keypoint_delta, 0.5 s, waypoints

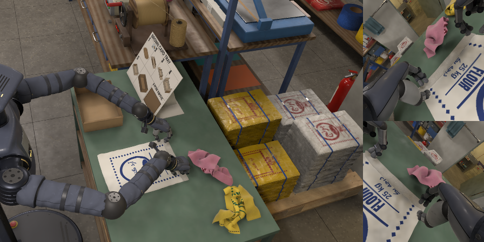R 137 1380 1012, 4 100 3, 81 -5 58, 16, tips 15 33 123, 23 64 125, 6 64 124, -10 41 65, -21 39 59. L 56 1380 1202, 5 100 1, -99 5 -11, 16, tips 15 -32 124, 24 -64 125, 6 -64 125, -10 -40 65, -21 -39 59. Base. Camera 2270, 8 72 69, 99 -11 0

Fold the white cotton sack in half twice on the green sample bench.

R505530503497501499507499505t499496501i500502500m500502501r500500501l500500500 L504532500499501499509499501t500503500i500499500m500498501r500500501l500500500 B500500500
